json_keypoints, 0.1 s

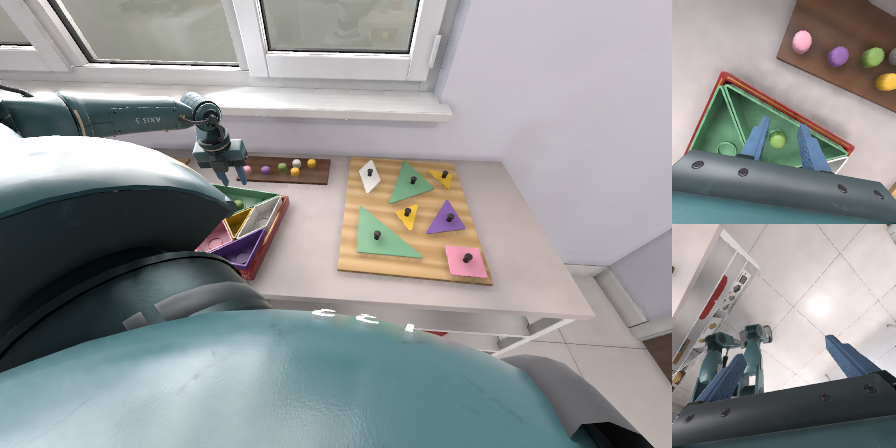R 287 -385 310, 0 0 -100, 0 -100 0, 110. L 314 608 81, 10 11 -99, 71 -70 0, 39. Base. Head 40 50. Camera 88 49 525, 49 41 -77, 64 -77 0
{"right": {"points": [287.3, -385.2, 429.6, 287.3, -320.1, 309.6, 287.3, -450.1, 309.6]}, "left": {"points": [301.9, 595.4, 200.2, 335.2, 587.4, 81.4, 292.8, 629.0, 81.6]}, "base": [0.0, 0.0, 0.000], "head": [0.697, 0.872]}

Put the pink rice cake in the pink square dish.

{"right": {"points": [287.4, -385.2, 429.6, 287.4, -320.2, 309.6, 287.4, -450.2, 309.6]}, "left": {"points": [334.8, 620.4, 202.8, 369.7, 619.3, 84.2, 321.9, 654.6, 84.7]}}
